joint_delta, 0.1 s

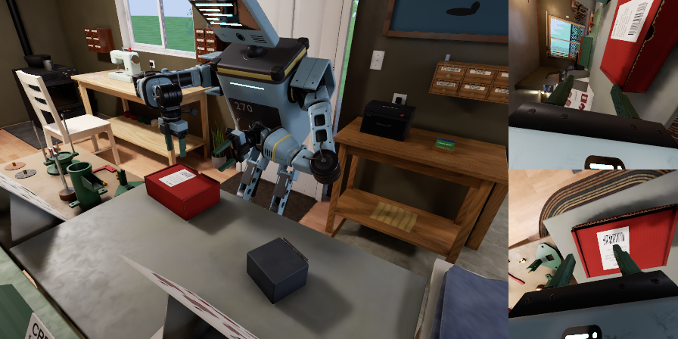R joints 112 26 -83 100 88 -96 78, 485 -84 961, -1 0 -100, 8 100 0, 70. L joints 73 35 -87 141 -26 -96 -11, 442 92 957, 96 -11 -24, -24 3 -97, 69. Torso joints 422. Base. Camera 1121 714 1424, -72 -50 -48, -58 82 2

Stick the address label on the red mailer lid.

R497561509540505493472500 L509584524513531576521501 B500500500
